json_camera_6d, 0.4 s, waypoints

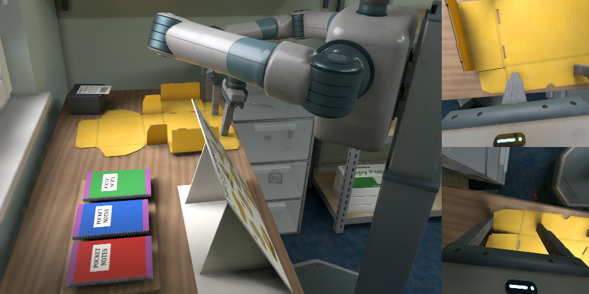R -34 -158 1668, -6 89 46, 20 46 -86, 116. L 11 -51 1481, -20 87 45, -21 -49 85, 0. Base. Camera 1492, 3 -87 -50
{"right": {"position": [-0.034, -0.158, 1.668], "rotation": [0.977, -0.037, 0.210, 0.203, 0.460, -0.864], "gripper": 0.116}, "left": {"position": [0.011, -0.051, 1.481], "rotation": [-0.958, -0.073, -0.276, -0.207, -0.490, 0.847], "gripper": 0.000}, "base": [0.000, 0.000, 0.000]}

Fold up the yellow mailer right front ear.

{"right": {"position": [-0.029, -0.174, 1.654], "rotation": [0.925, 0.235, 0.300, 0.211, 0.341, -0.916], "gripper": 0.112}, "left": {"position": [0.011, -0.039, 1.489], "rotation": [-0.959, -0.071, -0.276, -0.206, -0.494, 0.845], "gripper": 0.000}, "base": [0.000, 0.000, 0.000]}
